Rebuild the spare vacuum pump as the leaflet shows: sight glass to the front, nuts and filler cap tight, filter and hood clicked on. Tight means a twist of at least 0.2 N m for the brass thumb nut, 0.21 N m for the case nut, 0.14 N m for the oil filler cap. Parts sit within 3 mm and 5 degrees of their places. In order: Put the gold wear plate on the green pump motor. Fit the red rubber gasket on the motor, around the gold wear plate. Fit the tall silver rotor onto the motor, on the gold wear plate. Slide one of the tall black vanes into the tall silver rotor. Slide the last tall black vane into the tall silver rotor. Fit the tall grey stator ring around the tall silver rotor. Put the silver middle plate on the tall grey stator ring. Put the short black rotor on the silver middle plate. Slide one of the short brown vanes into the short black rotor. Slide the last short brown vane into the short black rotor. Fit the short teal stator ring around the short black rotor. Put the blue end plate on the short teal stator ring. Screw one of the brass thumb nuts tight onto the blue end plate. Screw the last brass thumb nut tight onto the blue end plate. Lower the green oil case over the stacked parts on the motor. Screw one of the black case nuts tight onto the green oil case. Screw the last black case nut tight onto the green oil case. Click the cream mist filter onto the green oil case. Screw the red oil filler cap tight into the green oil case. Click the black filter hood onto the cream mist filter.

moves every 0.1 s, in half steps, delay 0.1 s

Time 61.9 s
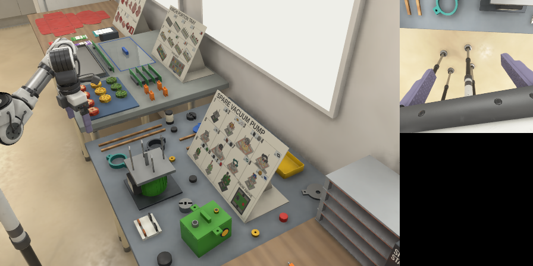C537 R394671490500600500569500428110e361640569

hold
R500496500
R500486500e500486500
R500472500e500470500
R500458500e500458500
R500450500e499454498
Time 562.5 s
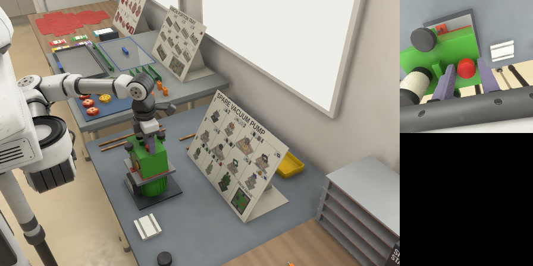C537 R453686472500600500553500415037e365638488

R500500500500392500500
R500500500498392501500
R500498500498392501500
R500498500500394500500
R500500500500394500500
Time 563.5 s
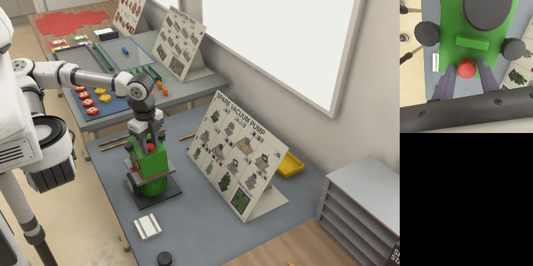C537 R453686472500600500554500584037e364622485

R498500501498392501500
R498498501498392501500e501470492
R500498500500394500500e501480494
R500500500500394500500e500504503
R500502500500392500500
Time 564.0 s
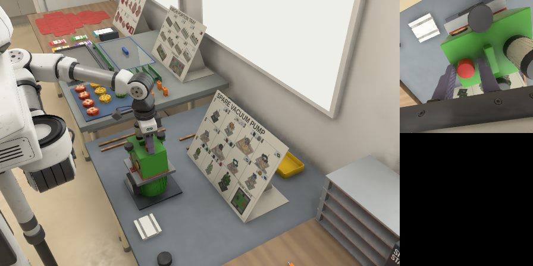C537 R453686472500600499458501591037e364614483

R500500500500392500500e501502502
R500500500501394502500e501508504
R502500499500394500500
R502500499500394500500e501504502
R500500500498392501500e500506503
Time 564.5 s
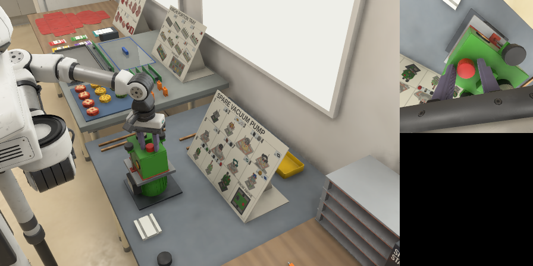C537 R453686472500600499401500514037e364614483

R500500500498392501500
R498500501501394502500e500500500
R500500500501402502500e501510504
R501500502500438500500
R501500502500476500500
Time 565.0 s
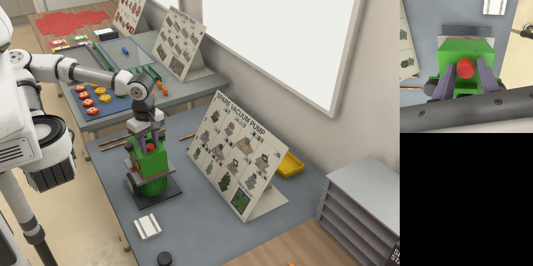C537 R453686472500600500433500425037e364614483

hold
hold
R500500500500502500463
hold
hold
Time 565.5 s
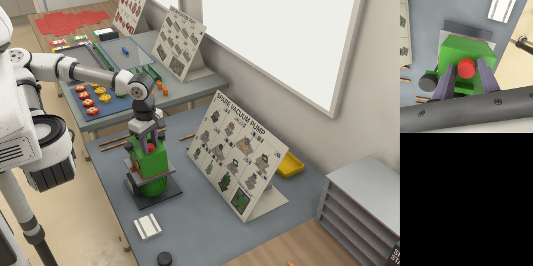C537 R453686473500600500442500419037e364614483

hold
hold
hold
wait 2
R500500500500540500500
R500500500500582500500
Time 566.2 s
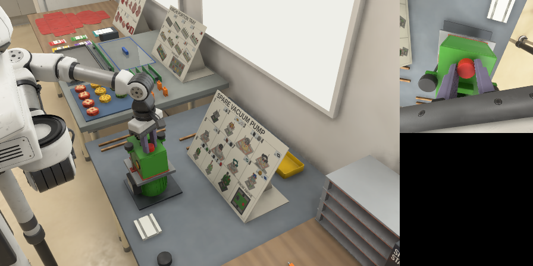C537 R453686472500600499439500421027e364614483

R500500500500600500500
R500502500499600498500
R500500500499600498500e497538510
R500500500500600500500
R500502500502600499500
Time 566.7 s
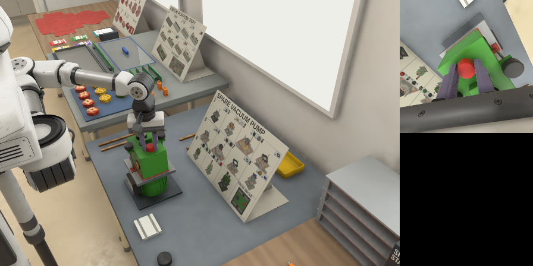C537 R453686472500600499400500501027e364622485

R500502500500600497500
R501502502499600498500
R500502500500600500500
R500502500499600498500e502534506
R500502500499600498500
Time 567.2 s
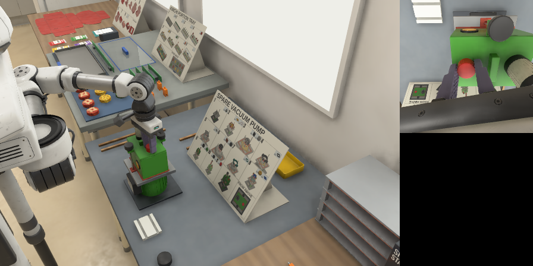C537 R453686472500600500442500581027e364629487

R500500500499600498500
R500500500499600498500
R500500500499600498500
R500500500500600500500
R500500500500598500500
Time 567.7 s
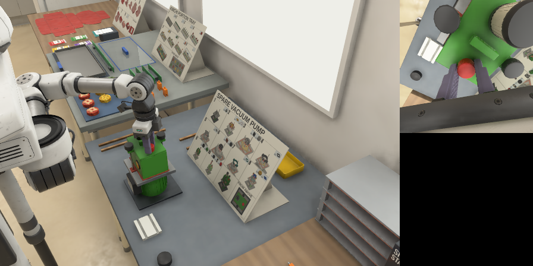C537 R453686472500600499531500595027e365636488

R500500500499598498500
R500500500499600498500
R500500500500600500500e501502502
R500500500500600500500e500486500
R500500500502600499500
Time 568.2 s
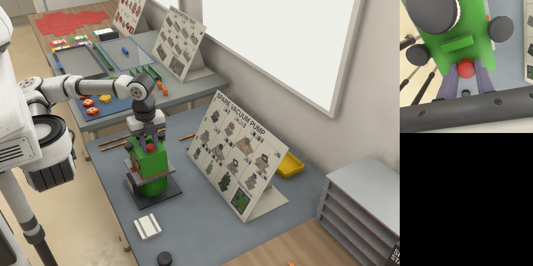C537 R453686472500600499595500532027e365640489

R500500500502600499500
R500500500500600500500
R500500500499600498500e497494500
R500500500499600498500e495478496
R500500500500600500500
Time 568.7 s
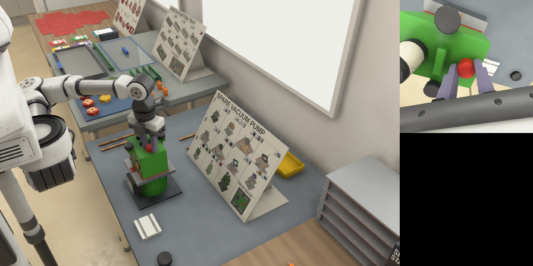C537 R453686472500600499582500442027e365640489

R500500500499600498500
R500500500499600498500
R500500500499594498500
R500500500499558498500
R500500500500520500500
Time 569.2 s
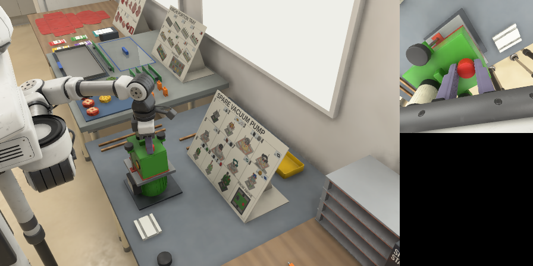C537 R453686472500600499507499400027e366642489

R500500500500504500500
hold
hold
R500500500500500500515
R500500500500500500510
hold
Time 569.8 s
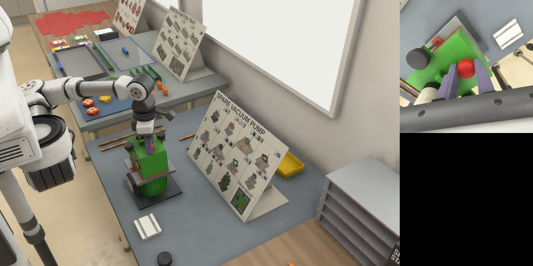C537 R453686472500600500503500400027e366642489

hold
hold
hold
R500500500500454500500
R500500500500410500500
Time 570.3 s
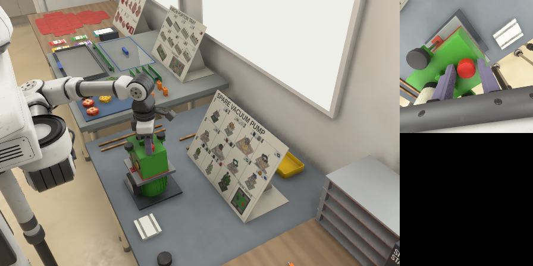C537 R453686472500600499507499400037e366642489

R500500500500394500500
R500500500500394500500
R500500500500394500500
R500500500498392501500
R500500500498392501500
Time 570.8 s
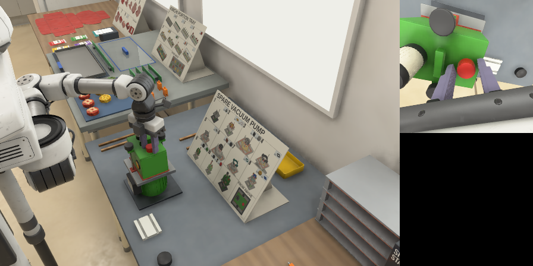C537 R453686472500600500587500451037e365637488

R500500500500394500500
R500500500500394500500
R500500500500392500500
R500500500500392500500
R500500500500394500500
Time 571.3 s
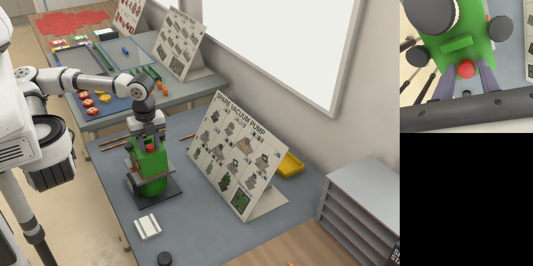C537 R453686472500600500588500548037e364630487

R500500500500394500500
R500500500500394500500
R500500500500394500500
R500500500498392501500
R500498500500392500500
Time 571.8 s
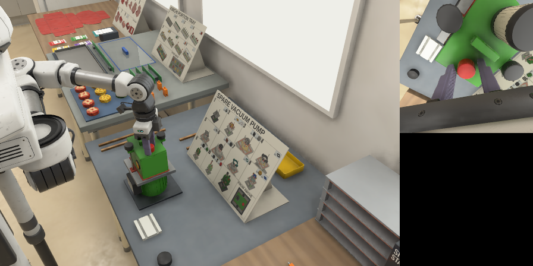C537 R453687472500600500508500600037e364622485

R500498500500400500500
R500498500500438500500
R500500500500478500500
hold
hold
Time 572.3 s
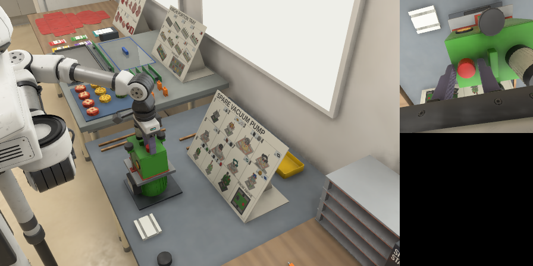C537 R453686472500600500451500587037e364615484

R500500500500500500463
hold
hold
hold
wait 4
R500500500500540500500
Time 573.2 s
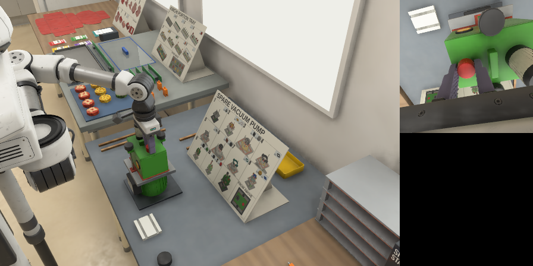C537 R453686472500600500451500587027e364615484

R500500500500582500500
R500500500500596500500
R500500500499596498500
R500500500499598498500
R500500500500598500500
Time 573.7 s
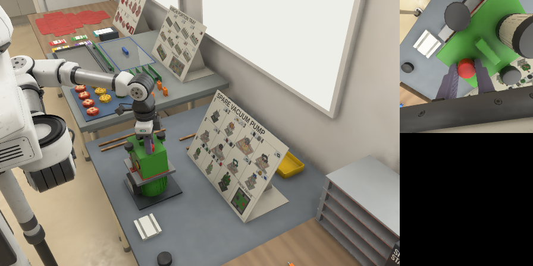C537 R453686472500600499514501599028e364621485

R500500500500598500500
R500500500500600500500
R500500500500600500500
R500500500500598500500
R500500500500600500500
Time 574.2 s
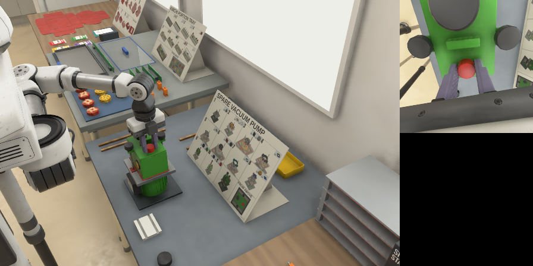C537 R453686473500600500587500550028e364629487

R500500500499592498500
R500500500500558500500
R500500500500522500500
R500500500500506500500
hold
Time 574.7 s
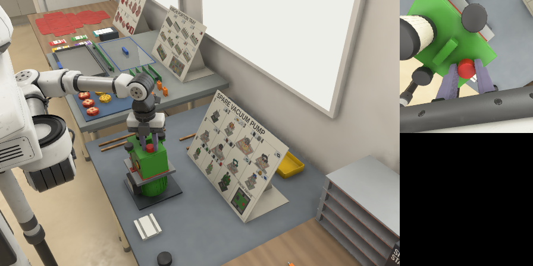C537 R453686473500600499600500491027e364633488

hold
R500500500500528500500
R500500500500556500500
R502500499500566500500
R502500499502562499500
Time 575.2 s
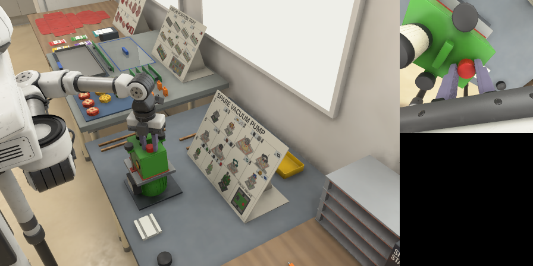C537 R453686473500600499596500471028e365634488

R500502500502540499500
hold
hold
R500502500498502501515
R500502500498502501510
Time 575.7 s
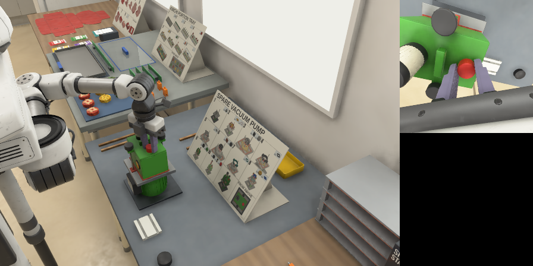C537 R453686473500600500583500445027e365636488

hold
hold
hold
hold
hold
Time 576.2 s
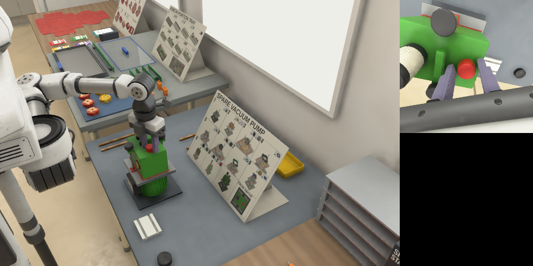C537 R453686473500600499583500444037e365636488

hold
R500486500
R499472498
R499454498
R501440494500498500500
R515444477502492499500
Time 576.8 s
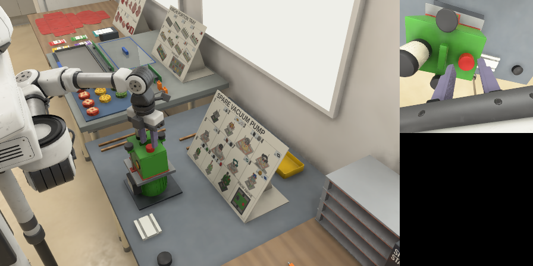C537 R453679472500600499583500444037e365633488

R531458458500484500500
R540476452500478500500
R542492453500474500500
R541500451500472500500
R537500452499474498500
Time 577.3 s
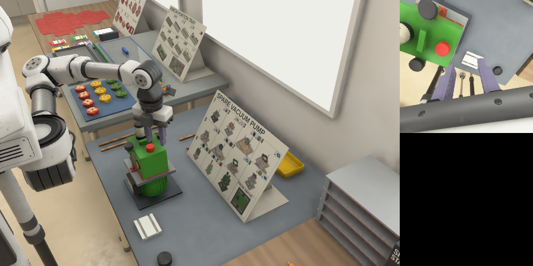C537 R462671461500600500592500460037e376623491

R528500460499480498500
R520500473500488500500
R512500486
hold
hold
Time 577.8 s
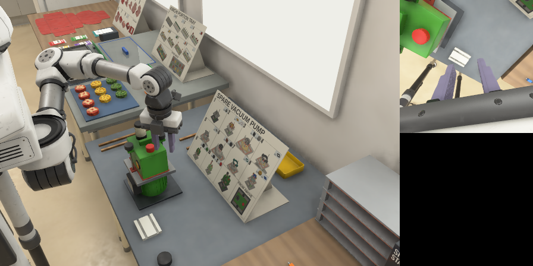C537 R468671453500600500596500473037e387618492

hold
B497498500
B489491500
B478481500
B469472500
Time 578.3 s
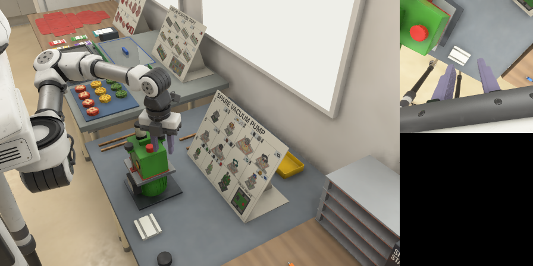C537 R467672451500600500596500472037e386618490

B464468500
B463468500
B468472499
B476479499
B488489500
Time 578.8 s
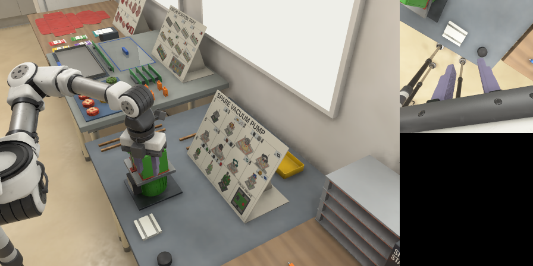C537 R458671427500600500596500472037e377618468

hold
hold
hold
hold
hold
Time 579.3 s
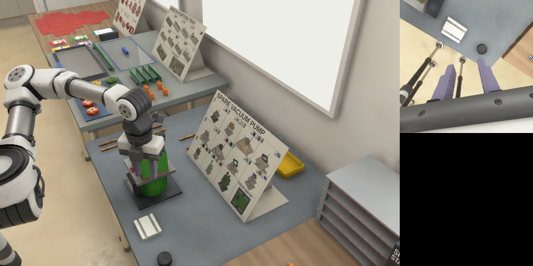C537 R458671425500600500596500472037e376618464

hold
R502502499500500500521
R505506489500498500500
R507516478500492500500
R513534464500484500500
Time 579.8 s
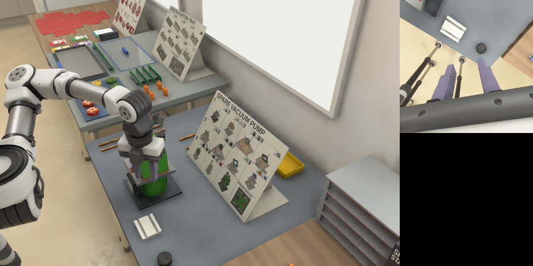C537 R458672424500600500596500474041e377618464

R520550452500478500500
R520562449500474500500
R518568450500470500500
R518576453499474498500
R516582457499480498500
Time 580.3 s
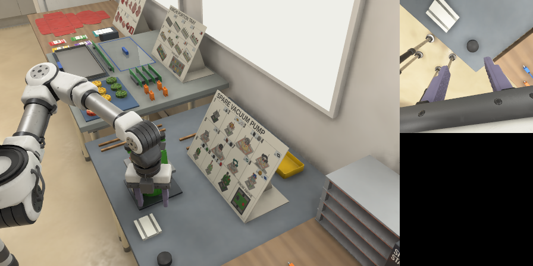C537 R463688411500600500600500496058e390618465

R511584463500488500500
R509586471
R507588483
R504590492
R502586499
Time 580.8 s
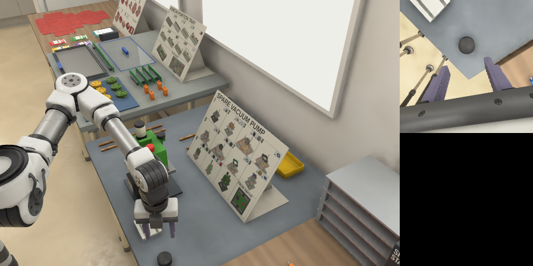C537 R466712403499600500600501504058e406627467

R502578499
R501558502
R501538502
R501518502
hold
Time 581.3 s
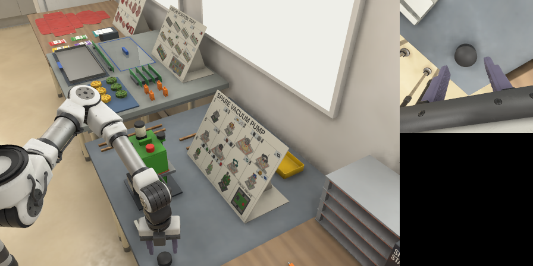C537 R466728403500600500600500503058e411637467

R500500500
hold
R500502500
R501516502
R501530502
R498536501
R497536502
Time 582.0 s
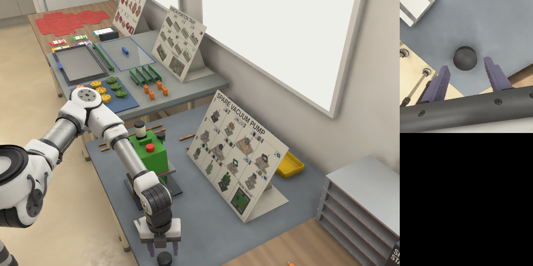C537 R466732404500600500600500503058e411640467

R498530501
R498522501499502498500
R498516501e493518500
R498512501500500500500
R500508500
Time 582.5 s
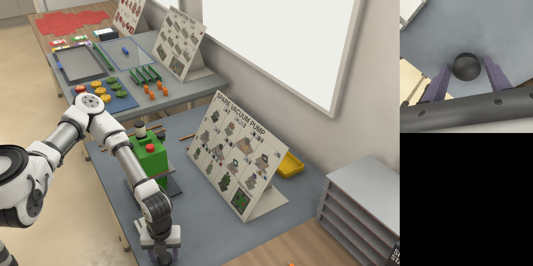C537 R466739404500600500600500503058e411645467

hold
hold
hold
R500500500500500500460
R500500500500500500460
R500500500500500500460
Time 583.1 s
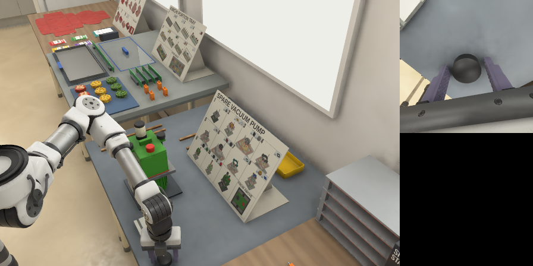C537 R466740404500600500600500503057e411646467

R500500500500500500460
R500500500500500500490
R500500500500500500490
R500500500500500500490
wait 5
R498484501
R498464501
R498442501
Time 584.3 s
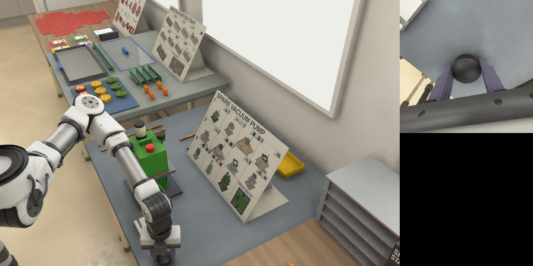C537 R465738404500600500600500503044e411645467

R499424498
R502412499
R502406499
R500404500
R500404500e477452495
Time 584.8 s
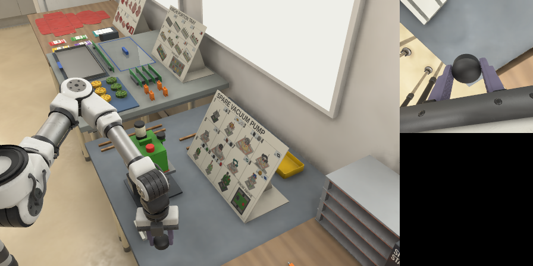C537 R465715404500600500600500503044e407631467

R500406500
R498406501
R497404507
R496404512
R495408523
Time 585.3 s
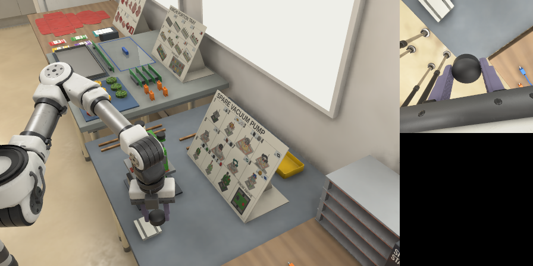C537 R465689405500600500600500503044e400618465

R494412536
R490422551
R484432563
R480446576
R479458584
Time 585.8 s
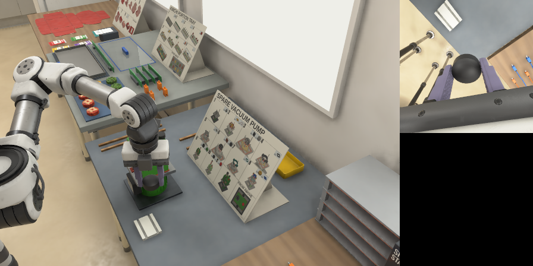C537 R462668417500600500600500503044e385612463

R478474589
R478486594
R478492594
R477496592
R476498593
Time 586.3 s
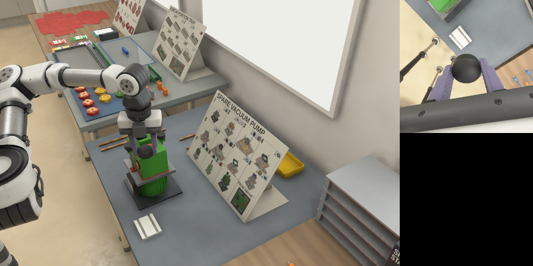C537 R456662442500600499600500503044e370617462

R477500595
R478500594
R477498592e478502493
R477496592e480476485
R477496592e485474486
